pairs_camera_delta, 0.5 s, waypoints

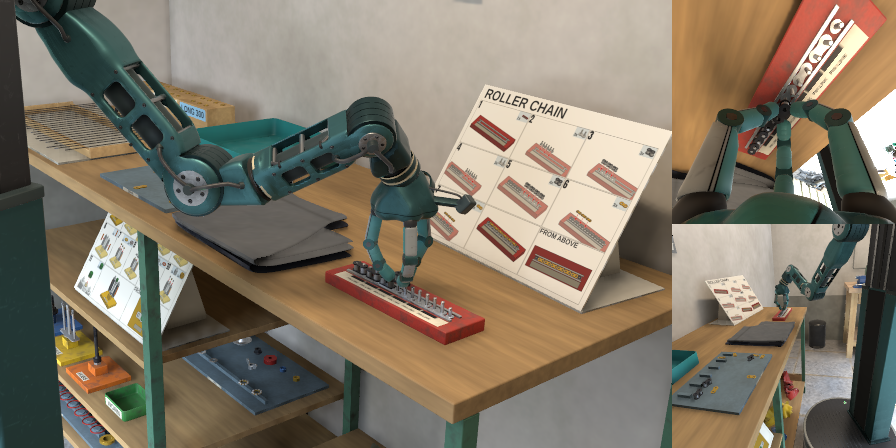R 96 73 1305, -2 94 33, -77 19 -61, 16, tips 0 -16 153, 15 9 152, -14 8 152. Base. Camera 551, 3 -94 -33

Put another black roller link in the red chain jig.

position x=+0 y=+11 z=+5 rotation rx=+0.0 ry=+1.4 rz=+0.5 grip=-15 thumb thumb_x=+0 thumb_y=+4 thumb_z=-1 index index_x=-1 index_y=-2 index_z=-1 middle middle_x=+1 middle_y=-2 middle_z=-1 | base forward=+0 left=+0 turn_left=+0.0
